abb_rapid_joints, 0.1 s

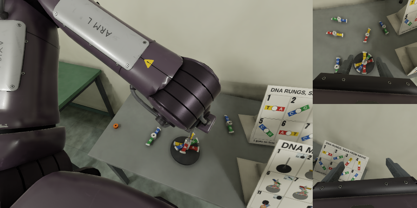R joints 35 108 -42 65 3 58 -105, 509 -668 457, 91 36 -20, 41 -80 43, 110. L joints 134 23 -105 134 -70 -3 11, 411 27 267, 56 -10 -82, -18 -98 0, 60. Torso joints 689. Base. Head 26 47. Camera 124 32 620, 61 30 -73, 44 -90 0
T_ROB_R: MoveAbsJ [35.2,108.2,-42.2,65.4,2.9,58.2,-104.6], vmax, fine, tool0;
T_ROB_R: g_MoveTo 110.0;
T_ROB_L: MoveAbsJ [134.1,22.9,-104.7,134.2,-70.4,-3.3,11.2], vmax, fine, tool0;
T_ROB_L: g_MoveTo 59.9;
Set_torso [689.3];
Set_base [0.0,0.0,0.0];
Set_head [26.1,47.0];

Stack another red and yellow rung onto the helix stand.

T_ROB_R: MoveAbsJ [35.1,108.1,-42.2,65.3,2.9,58.2,-104.6], vmax, fine, tool0;
T_ROB_L: MoveAbsJ [132.7,25.8,-107.0,126.6,-67.2,-1.1,-1.9], vmax, fine, tool0;
Set_base [0.0,-0.1,0.0];
Set_head [26.0,47.0];
